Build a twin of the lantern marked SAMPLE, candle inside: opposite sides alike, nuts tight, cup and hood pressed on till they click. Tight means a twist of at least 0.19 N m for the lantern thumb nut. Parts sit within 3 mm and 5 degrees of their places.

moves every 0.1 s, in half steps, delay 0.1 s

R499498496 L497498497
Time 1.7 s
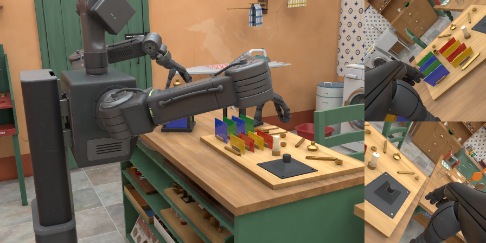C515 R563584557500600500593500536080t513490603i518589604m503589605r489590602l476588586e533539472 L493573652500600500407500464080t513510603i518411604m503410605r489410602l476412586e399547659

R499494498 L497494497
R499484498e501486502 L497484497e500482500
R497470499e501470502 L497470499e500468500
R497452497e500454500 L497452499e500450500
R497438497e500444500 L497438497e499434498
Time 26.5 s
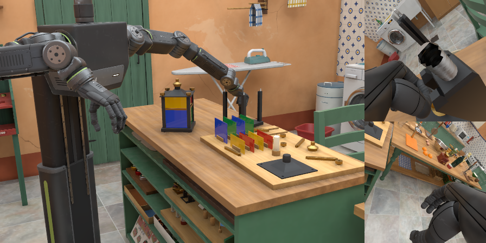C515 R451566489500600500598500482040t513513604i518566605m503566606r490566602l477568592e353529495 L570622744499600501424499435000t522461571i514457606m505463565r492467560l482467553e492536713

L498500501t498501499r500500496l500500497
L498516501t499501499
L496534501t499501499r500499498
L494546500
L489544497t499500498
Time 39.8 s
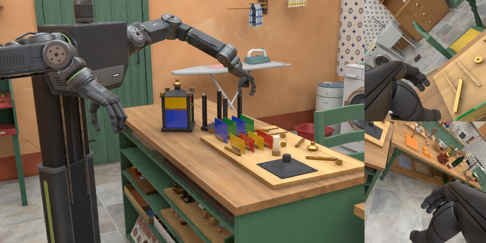C515 R451566489500600500598500482040t513513604i518566605m503566606r490566602l477568592e353529495 L569591694498600501409499460040t512487604i520434605m505434605r492466555l482467550e484517718

L561528350499540498500t501500500i500501500m500501500r500501500l500500499
L554530348499540498500t500496500i500502500m500504500r500500499
L547532346499538496500t500502501i500499501m500501501r500500501l500500501
L538534345499538496500
L530536343499538496500t500502500m500499500e555574415
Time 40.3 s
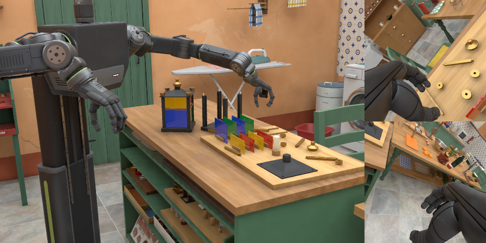C515 R451566489500600500598500482040t513513604i518566605m503566606r490566602l477568592e353529495 L581598664499600501401499486036t513485605i520436606m505436605r492466555l482467550e497539708

L521536342499538498500
L514538340499536498500
L507540340499534498500
L501540359499528498500
L497534385499520498500
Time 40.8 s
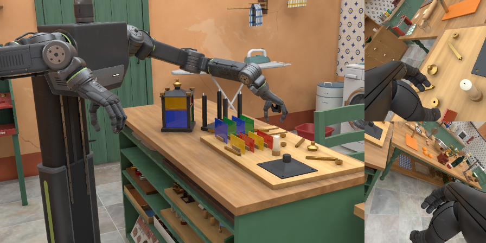C515 R451566489500600500598500482040t513513604i518566605m503566606r490566602l477568592e353529495 L585606633499600501401499510038t513486604i520435606m505435605r492466556l482467550e507553690

L493524427
hold
L496504489
hold
hold
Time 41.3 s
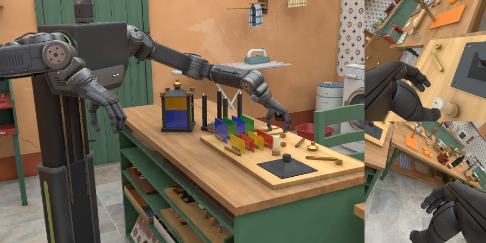C515 R451566489500600500598500482040t513513604i518566605m503566606r490566602l477568592e353529495 L585610621500600501401499517038t513486604i520435606m505435605r492466556l482467550e510558680

hold
hold
L497518503
L496538506t500497500i500503499m500502500
L496552506t500495500r500500499l501500499
L497552505t500498500
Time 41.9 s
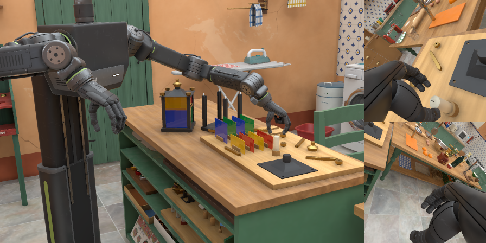C515 R451566489500600500598500482040t513513604i518566605m503566606r490566602l477568592e353529495 L584614621499600500401499517034t513484605i519438605m505437605r492466556l482467550e510560679

L497538505t500497500i500502500m500501500
L497522503t500501500i500500501
Lr500500501l500500501
Lt500498500i500502500m500502500
Lt500495500i500506500m500504500
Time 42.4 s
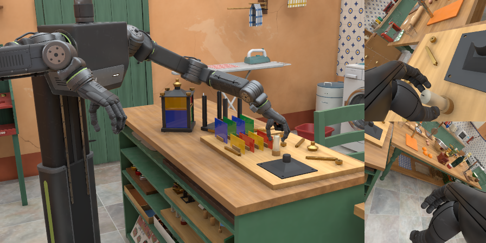C515 R451566489500600500598500482040t513513604i518566605m503566606r490566602l477568592e353529495 L584619621500600501401499517033t513483605i520438606m505438605r492466555l482467550e509562679

Li500506500m500504500
Lt500495500i500506500m500504500
Lt500496500i500506500m500504500
Lt500496500i500506500m500504500
Lt499498500m500504500
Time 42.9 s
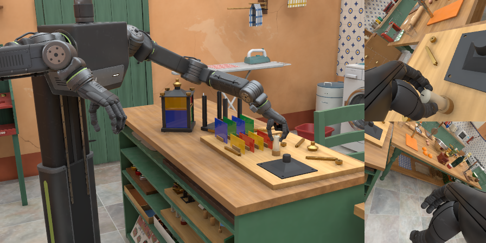C515 R451566489500600500598500482040t513513604i518566605m503566606r490566602l477568592e353529495 L584619621500600501401500517019t513477605i520447606m505444605r492466556l482467550e509562679

Lt500501500i500501499m500504500
Lm500505500
Lm500502500
Lt500492498i500504499m500500499r500500499l500500499
Lt500487497i499506499m500501499r500500497l500500498
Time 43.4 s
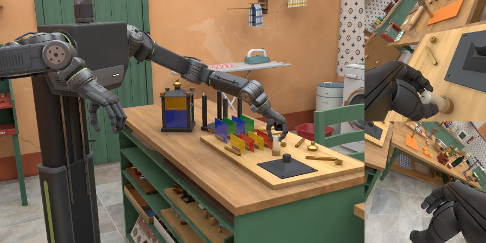C515 R451566489500600500598500482040t513513604i518566605m503566606r490566602l477568592e353529495 L584619621500600501401500517018t513479605i520448605m505448605r492466556l482467550e509562679

Lt500489498
Li499506499m500504499l501500498
Lt501491498m500505498r500500498l501500498
L501492502i499507498r500500498
L501480502r500500498l500500498
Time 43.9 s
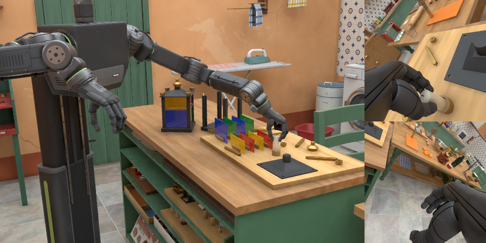C515 R451566489500600500598500482040t513513604i518566605m503566606r490566602l477568592e353529495 L584619621500600501401500517015t512476605i520449606m505447605r492466552l483467547e509562679

L500462500t502490497r500500498l500500498
L497444499r500500498
L497446499t502489497r500500498l500499498
L496462499r500499498
hold
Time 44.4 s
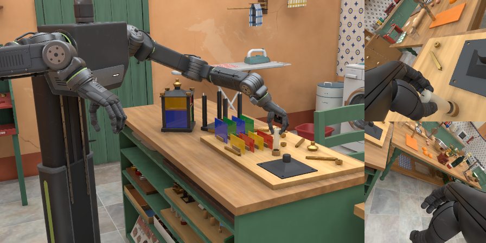C515 R451566489500600500598500482040t513513604i518566605m503566606r490566602l477568592e353529495 L584611621500600500401500517015t512476605i520449606m505447605r492466549l482466544e510559680

L498492501r500499499l500499499
Lt501488497i499507497r500499499
Ll500499499
L500496506t502488497m500505498
L501480529r499499499e500482521
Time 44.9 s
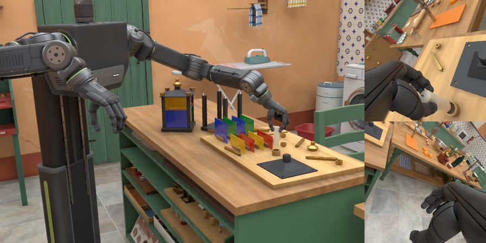C515 R451566489500600500598500482040t513513604i518566605m503566606r490566602l477568592e353529495 L584610621500600501401500517015t512476604i520449605m505447605r492465548l482465543e510559680

L504460558t502487497i498507498e495466544
L501440596500496500500
L496430625498490501500
L488430647498484501500
L482434653498482501500
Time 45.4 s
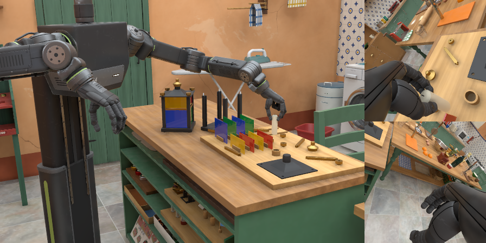C515 R451566489500600500598500482040t513513604i518566605m503566606r490566602l477568592e353529495 L585601636500600500401500514015t513476605i520449606m505447605r491464547l482465543e508552690

L474438655500482500500
L470442655500480500500
L461446653500480500500
L457448653500478500500
L450450651501478502500
